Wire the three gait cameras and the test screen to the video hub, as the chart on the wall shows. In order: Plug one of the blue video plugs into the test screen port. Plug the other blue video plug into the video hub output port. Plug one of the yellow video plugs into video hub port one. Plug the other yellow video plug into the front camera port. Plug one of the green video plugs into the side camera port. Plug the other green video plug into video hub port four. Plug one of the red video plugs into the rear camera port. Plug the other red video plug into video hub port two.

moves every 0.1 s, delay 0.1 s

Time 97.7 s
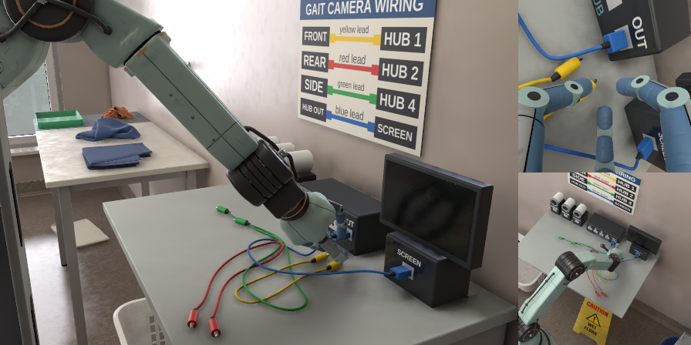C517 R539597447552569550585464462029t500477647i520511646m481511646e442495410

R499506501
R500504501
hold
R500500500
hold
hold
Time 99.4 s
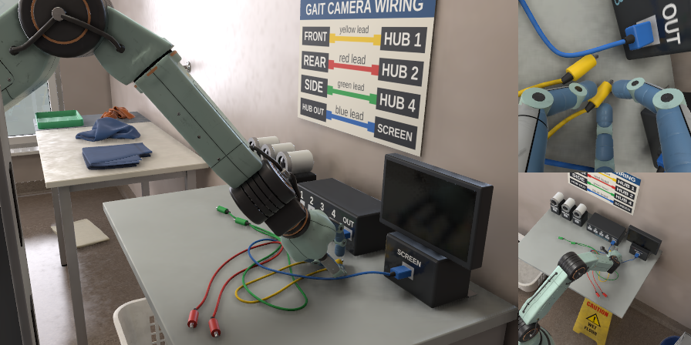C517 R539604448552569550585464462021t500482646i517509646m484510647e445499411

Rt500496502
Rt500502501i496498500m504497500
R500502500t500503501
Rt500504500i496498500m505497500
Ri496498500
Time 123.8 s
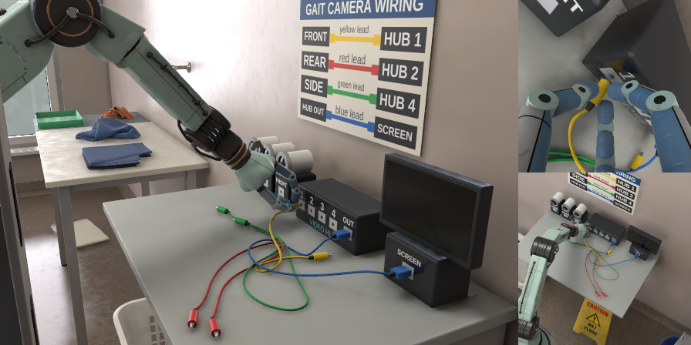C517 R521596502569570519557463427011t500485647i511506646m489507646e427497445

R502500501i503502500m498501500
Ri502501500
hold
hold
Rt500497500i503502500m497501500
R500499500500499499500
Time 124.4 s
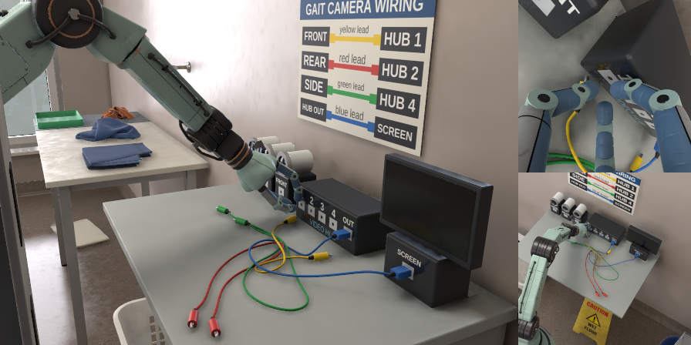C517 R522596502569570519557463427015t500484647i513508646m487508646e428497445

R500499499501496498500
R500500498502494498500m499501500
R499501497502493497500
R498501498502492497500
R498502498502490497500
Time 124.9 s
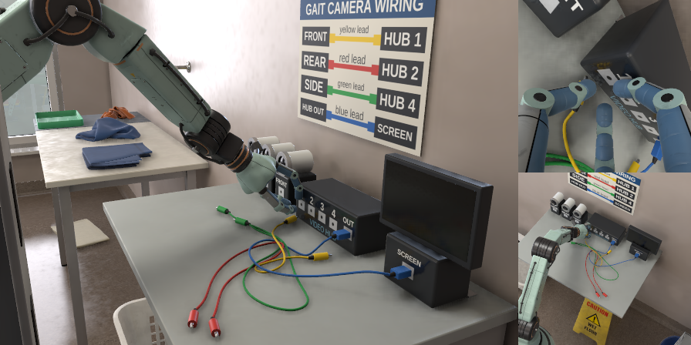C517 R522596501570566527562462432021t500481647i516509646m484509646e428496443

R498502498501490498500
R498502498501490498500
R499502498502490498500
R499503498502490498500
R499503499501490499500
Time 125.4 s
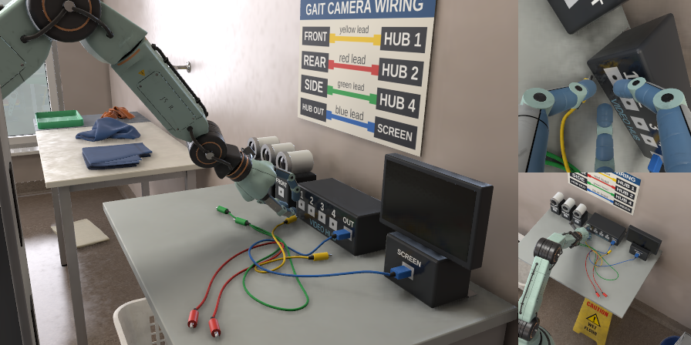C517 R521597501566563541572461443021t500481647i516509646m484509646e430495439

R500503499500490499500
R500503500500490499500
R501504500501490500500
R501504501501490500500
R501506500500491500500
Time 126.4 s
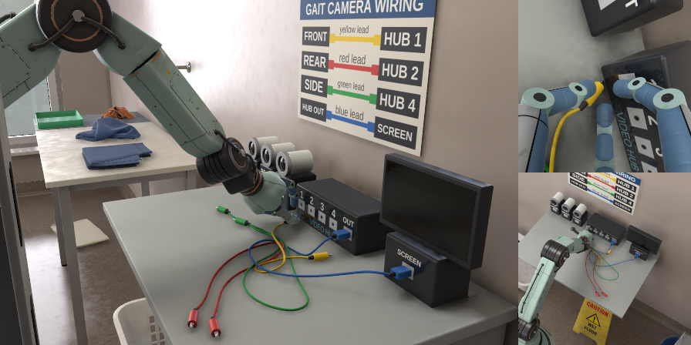C517 R521601501553561558585460464021t500481647i516509646m484509646e436499435

R499503500
R499506500
R500507501
R500507501
R499505501
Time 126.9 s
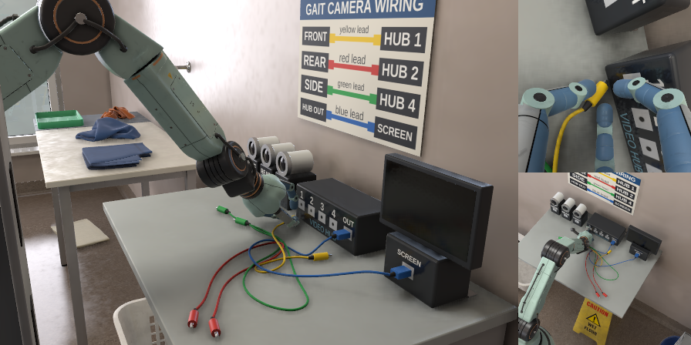C517 R521603501553561558585461464021t500481647i516509646m484509646e437500436

hold
hold
hold
Rt500501499i498499499m502499499
Rt500504498i494496497m506497497
Rt500504498
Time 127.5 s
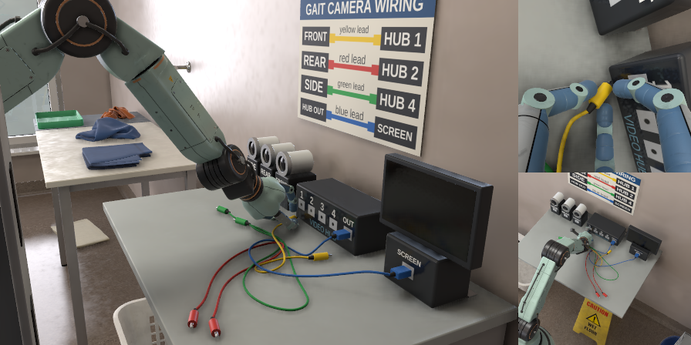C517 R521604501553561558585461464017t500484645i514508645m486508645e437501436

Rm504497498
Rt500502500i499500500m501498500
hold
hold
Rt500503499i499499500m503497499
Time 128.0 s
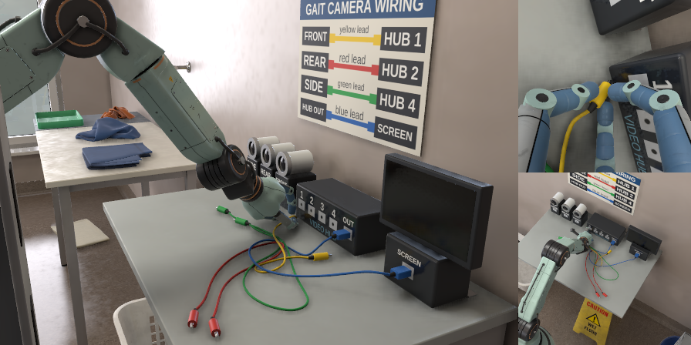C517 R521604501553561558585461464013t500485646i511507644m487508645e437501436

hold
hold
R500499499t500503499i499499500m504496498
R500497498i499499500
R498493498t500504499
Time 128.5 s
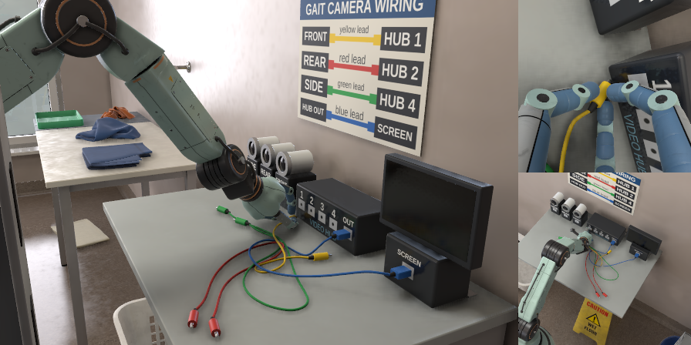C517 R521603501553561558585460464011t500485646i510505644m488508646e437500436

R497489498i499500500
R498485498499501500500
R499483499499501499500
R498483502498502496500
R498484503496504493500
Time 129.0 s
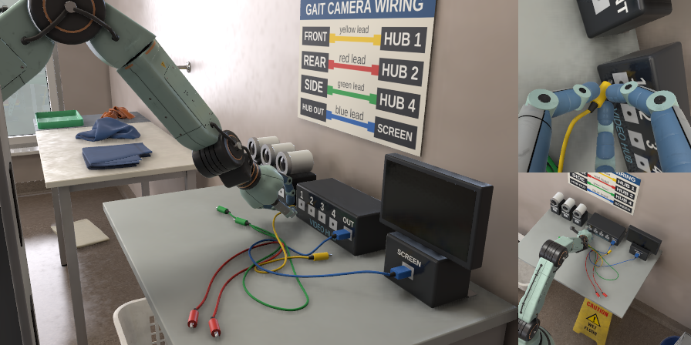C517 R520595500556561556583458463010t500486646i509505644m488508646e432495435

R498485505494506491500
R497486507493507490500
R495488507493507489500
R495488507492508488500
R496489507492509488500
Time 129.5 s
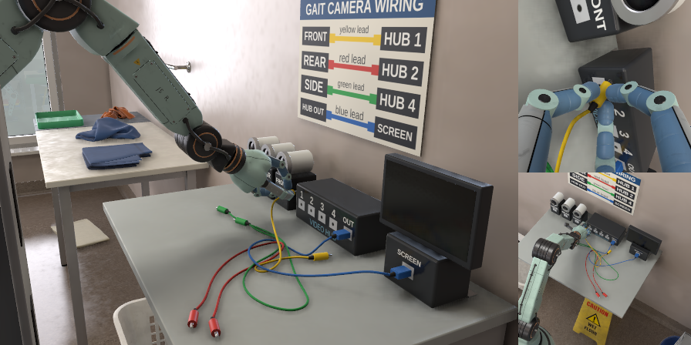C517 R518588504573554542568438460010t500486646i509505644m488508646e425491440

R497490506492509489500
R498491507493509489500
R499491509493509490500
R503493511493510491500
R507494513493511492500
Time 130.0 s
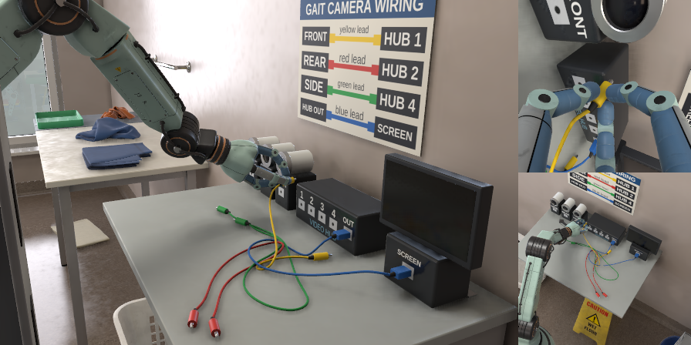C517 R518582507588543522548422460010t500486646i509505644m488508646e422494448

R509495513494509493500m503495498
R510496512495506495500
R512499509498503496500
R511503506500500497500
R508504503501499497500
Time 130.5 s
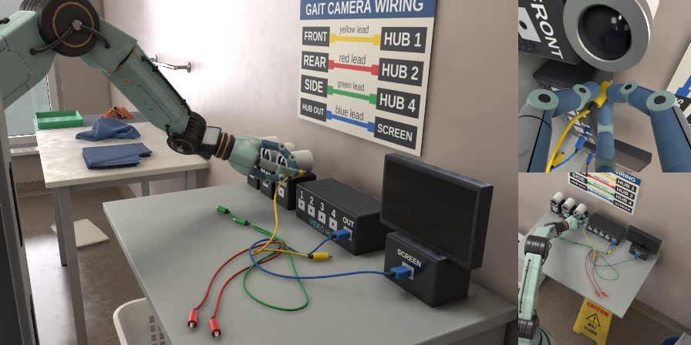C517 R524581513593536511537416461010t500486646i509505644m488508646e423502455

R505503502
R503501501
hold
R500500500
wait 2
R500502500
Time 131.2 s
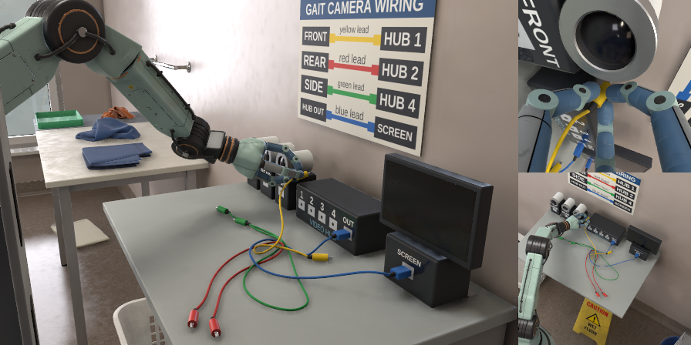C517 R525582513593535511536415461010t500486646i509505644m488508646e424504456

R499503500
R499504501
R499504501
R500503501
hold
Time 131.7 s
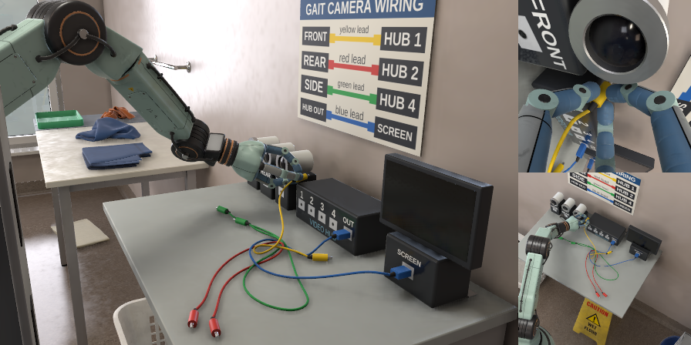C517 R525584513593535511536415461010t500486646i509505644m488508646e425505456

hold
R500501500
R501502499t500501500m501498500
R501504498t500499500i501500500m499500500
R501505498m499500500
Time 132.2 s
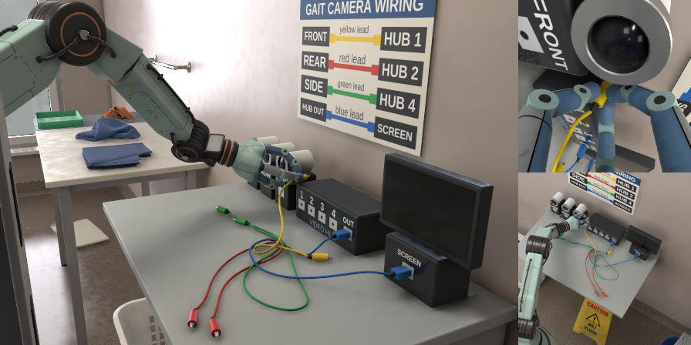C517 R525584513593534511536415461010t500486646i509505644m488510646e425505456

R501504498
R501502499
hold
Rm500497499
hold
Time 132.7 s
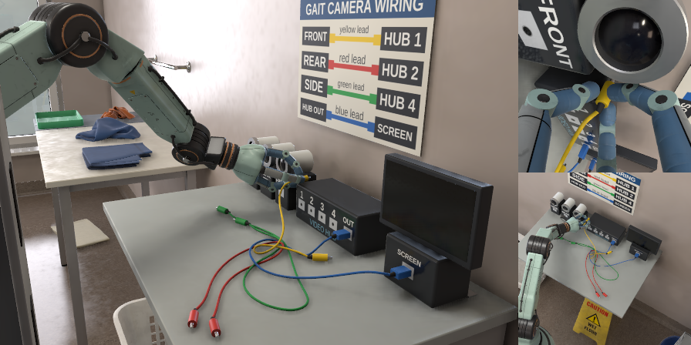C517 R525585513593534511536415461013t500485646i510506644m487511646e425505456

Rm500496499
R500501500i499500500
R501502499
R501502498m501496499
hold
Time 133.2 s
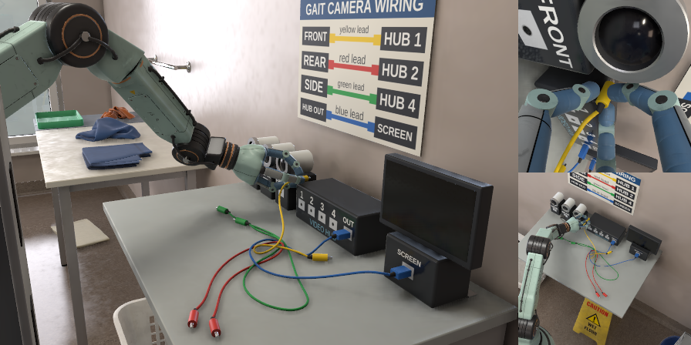C517 R526585512593534511536415461013t500485646i510507645m486510646e425505456

Ri499499499
hold
Rm502497499
Rt500504501i504501502m499498500
Rt500504498i497498499m505495497
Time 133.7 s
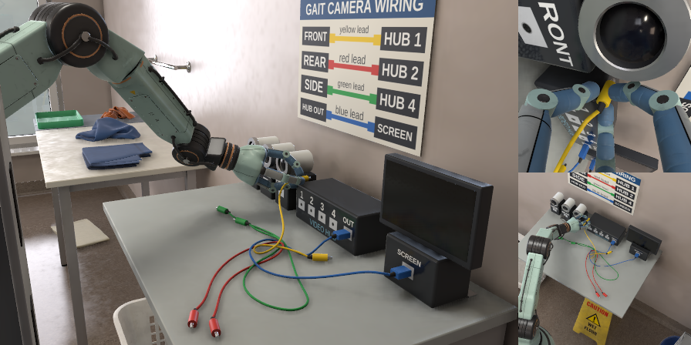C517 R526585512593534511536415461013t500485646i511507644m486509646e425505456

Rt500511494i487492493m515490491
Rt500516489i477487484m523486484
Rt500512493i482490488m518490489
Rt500513492i480488486m520489487
Rt500515491i478487484m522488485
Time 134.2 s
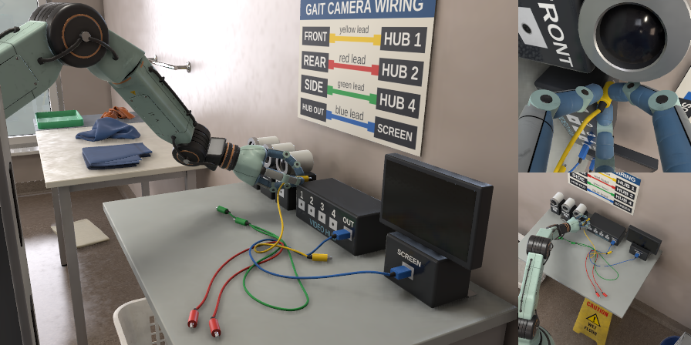C517 R526586512593534511536415461009t500489644i511506645m488507645e426506456

Rt500517490i475486481m525487483
hold
hold
R499500500
R497499500
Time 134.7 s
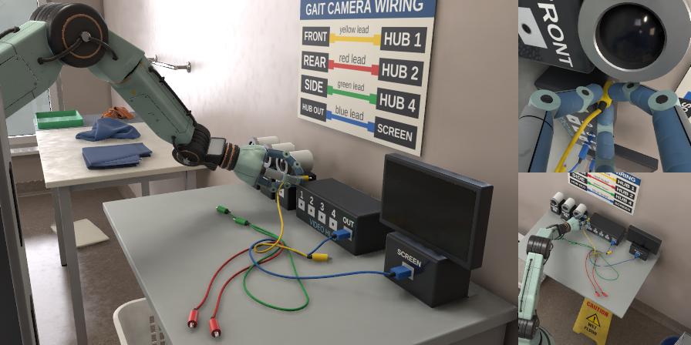C517 R526585512593534512536415461008t500489644i511506645m489507645e425505456

R495498499
R492497498501499500500t500511494i481489487m518491489
R489498494503499500500t500510494i482491488m517492490
R486500490505498501500
R484500489507498502500
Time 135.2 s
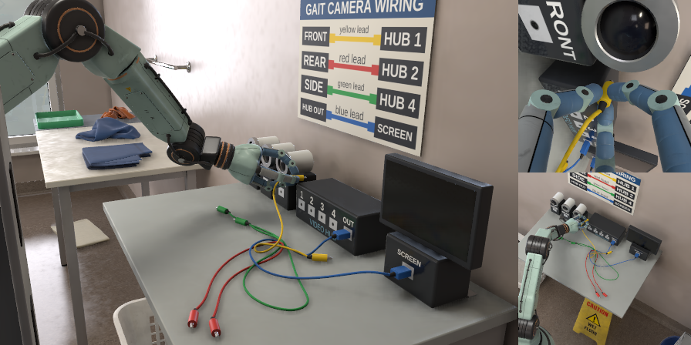C517 R521585510593534514537417459009t500489645i511506644m488507645e423501454

R484500488509497502500
R489502490510497502500
R494504493510497503500
R497508494510497504500
R500512494511497505500
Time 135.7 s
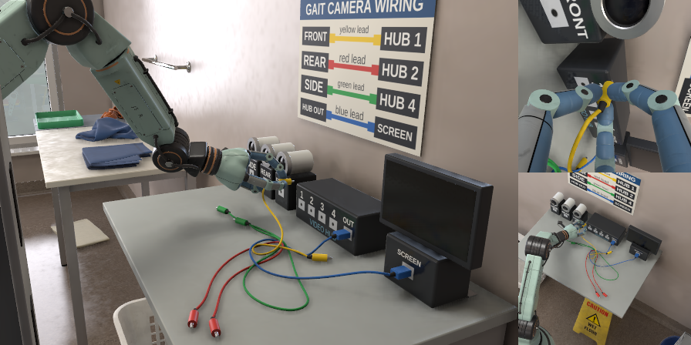C517 R515586506590535525543427447009t500489645i511506644m489507645e423496449

R503515492512497505500
R504517492513497506500
R504518492512497506500
R504517493511497506500
R505513496509498504500i481491487m517493490
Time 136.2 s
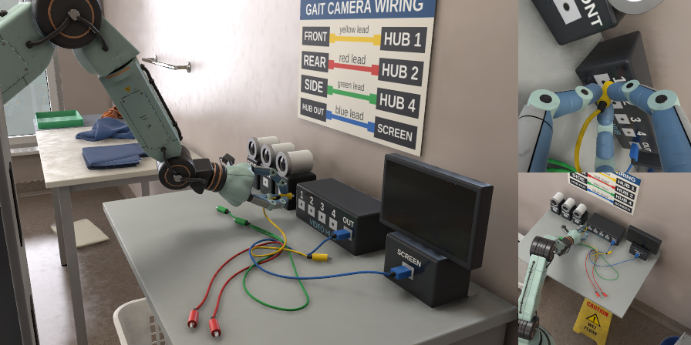C517 R517595502585538537553445436009t500489645i511506644m489507645e429499446

R506509497507500503500
R505506499505500502500
R504503499
hold
Rt501510495i480491487
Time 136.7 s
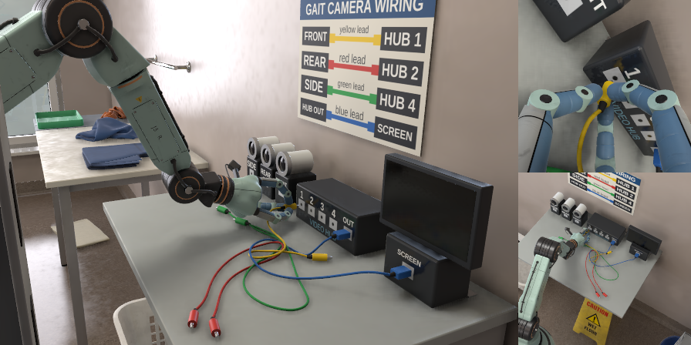C517 R519598501583537542556453431009t500489644i511506644m489508645e432501445

hold
hold
R500500501500501499500
R500499501500503498500
R501499501500504498500
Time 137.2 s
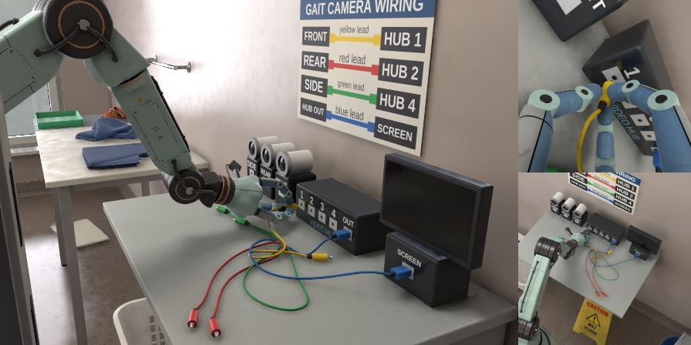C517 R519598501584537541554453431009t500489645i510506644m489508645e431502446

R502500501499504497500
R502500502
hold
R501499501t501510495i479492486m517493491
R502500501
